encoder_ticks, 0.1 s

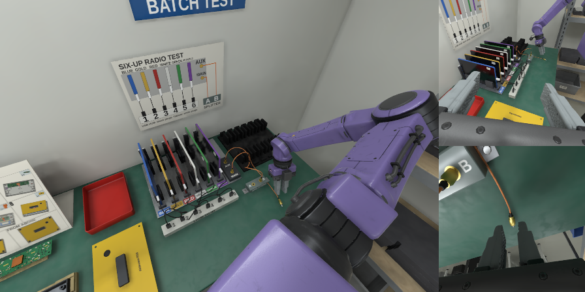R joints 14 110 118 112 90 71 5, 214 -497 863, -34 18 -92, -47 -88 0, 22. L joints 149 108 40 127 -14 -76 128, 383 217 1186, 13 -95 -29, -98 -8 -18, 94. Torso joints 819. Base. Head -42 47. Camera 109 -54 1535, 51 -46 -73, -67 -74 0
2208,3299,3389,3318,3071,2850,2106,22,3743,3276,2508,3497,1888,1179,3504,94,819,0,0,2048,1567,2582

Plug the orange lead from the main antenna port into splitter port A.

2206,3273,3353,3313,3062,2797,2150,22,3743,3276,2508,3497,1888,1179,3504,94,819,0,0,2048,1567,2582
